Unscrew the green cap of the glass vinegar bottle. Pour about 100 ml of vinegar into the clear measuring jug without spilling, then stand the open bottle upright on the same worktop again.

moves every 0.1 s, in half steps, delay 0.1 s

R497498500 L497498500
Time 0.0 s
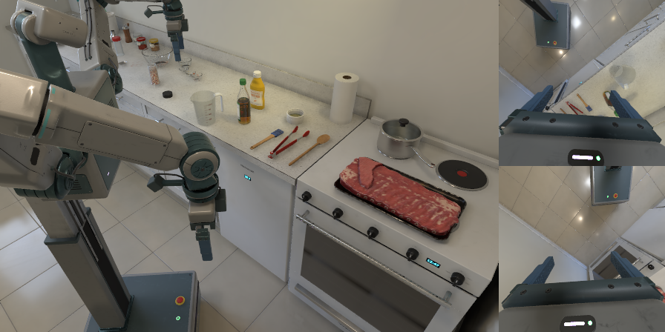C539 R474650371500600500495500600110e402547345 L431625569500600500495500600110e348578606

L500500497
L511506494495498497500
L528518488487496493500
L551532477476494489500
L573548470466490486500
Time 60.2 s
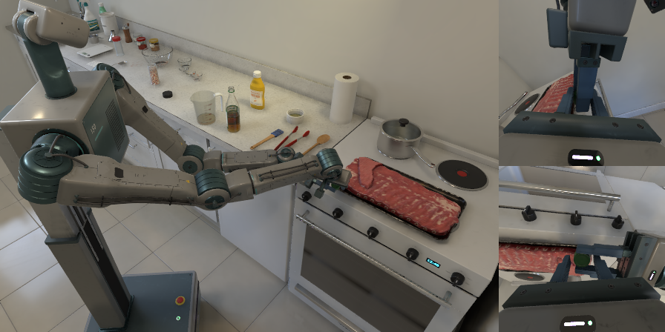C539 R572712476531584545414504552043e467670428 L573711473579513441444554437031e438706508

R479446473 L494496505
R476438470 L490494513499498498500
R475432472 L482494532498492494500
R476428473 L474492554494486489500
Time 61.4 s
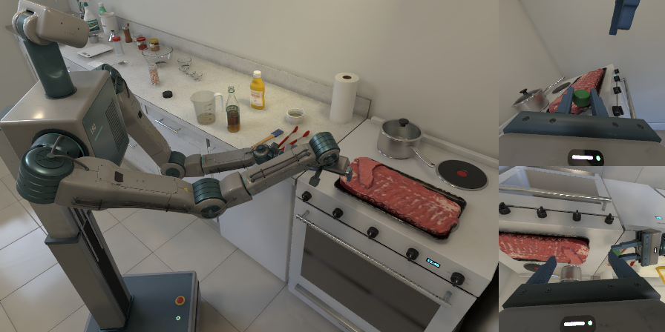C539 R565691467531584545415504552110e464677426 L557710505594494466473550417031e415722519

L435496592480466491500
L436498587478466492500
L436498584477464493500
L435500582475464494500
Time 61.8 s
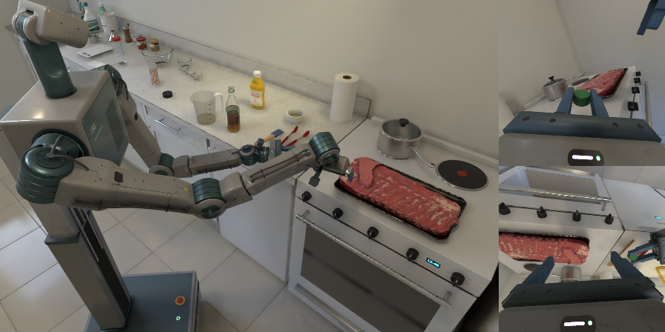C539 R565691467531584545415504552110e464677426 L546710522598486487494539408031e401727524

L431498580473464496500
L430500579472464497500
L429500577473464498500
L427500576473464498500
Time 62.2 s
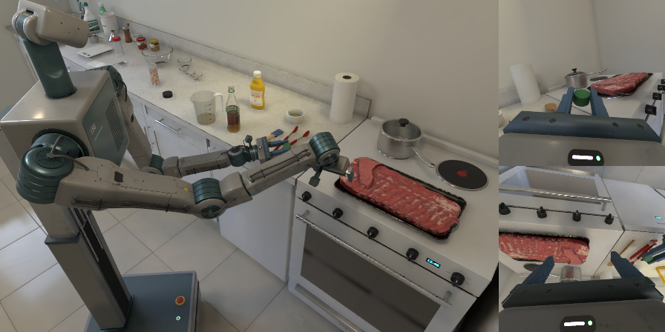C539 R565691467531584545415504552110e464677426 L532711538598483514518522404031e387731526

L425502575474466500500
L423504577476466502500
L420506576477466503500
L415508576478466502500
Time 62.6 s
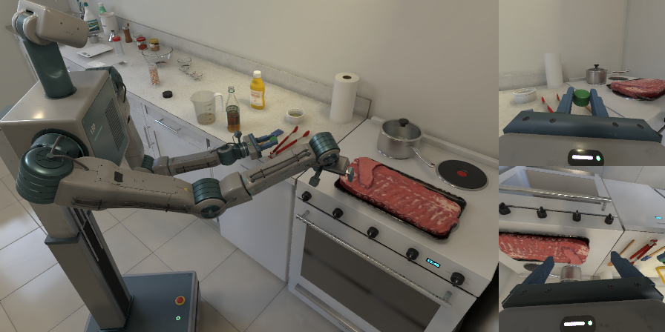C539 R565691467531584545415504552110e464677426 L521712550593487533535509407031e380731528

L410510577481466505500
L406510575482468507500
L405512573486470508500
L405514570487472510500
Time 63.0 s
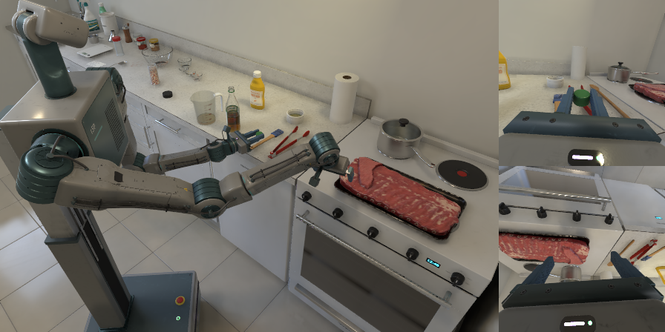C539 R565691467531584545415504552110e464677426 L505714564585495552552499415031e369731533

L407516566492474512500
L412518563493476513500
L428524557496480511500
L450534550497486510500
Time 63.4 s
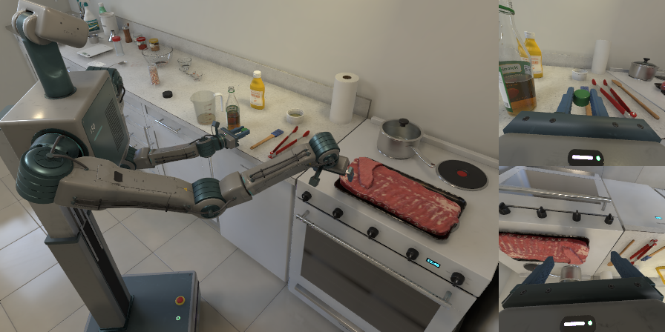C539 R565691467531584545415504552110e464677426 L487717578575505566566498425031e355728545

L475544543498490507500
R499498498 L497552531
L506552521
L509546511
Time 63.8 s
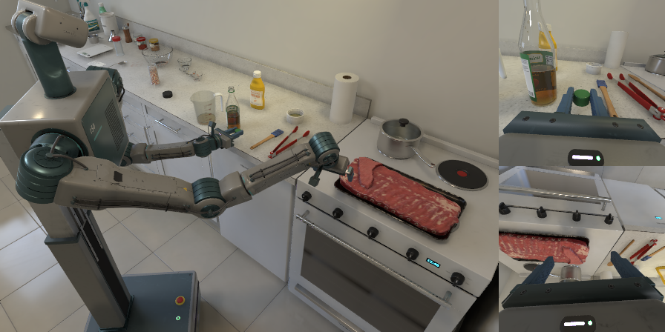C539 R565691467531584545415504552110e464676426 L483724585571508570570500429031e354726549

L505536506
L501524502
L499512498
hold
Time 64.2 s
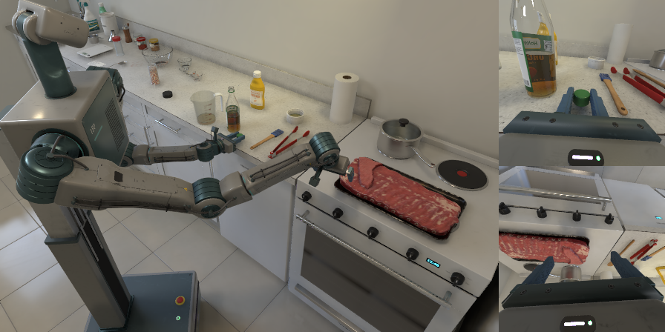C539 R565691467531584545415504552110e464676426 L484732587571509570571500429031e355727548

hold
L499498498
hold
hold
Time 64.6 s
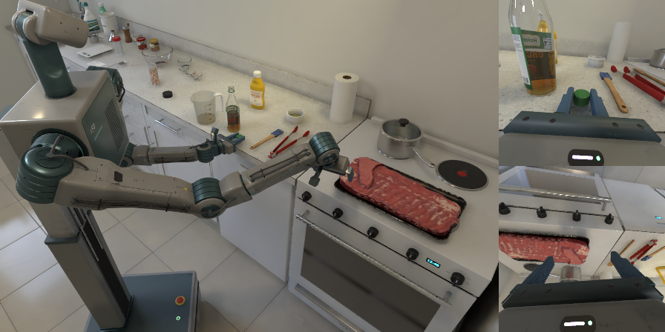C539 R565691467531584545415504552110e464677426 L484733587571509570571500429031e355727548

hold
hold
R499496496
hold
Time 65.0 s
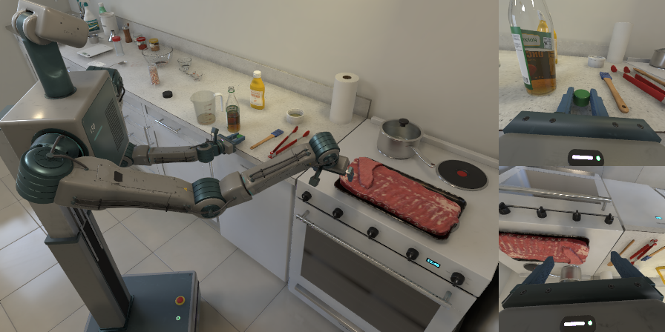C539 R565691467531584545415504552110e464677426 L484733587571509570571500429031e355727548

hold
hold
L498502497501500502500
L498510497
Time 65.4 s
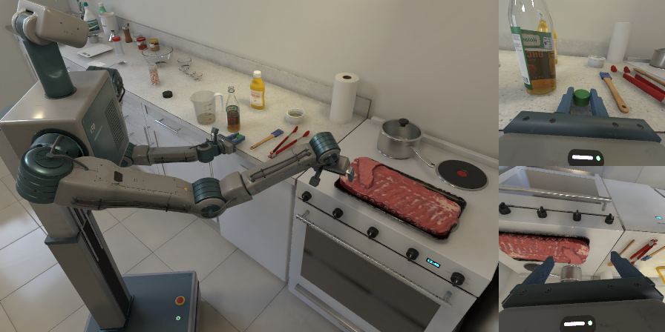C539 R565691467531584545415504552110e465676426 L484733587571509570571500429031e355727548

L498512497
L499510498
L499506498
L499502498500500500522
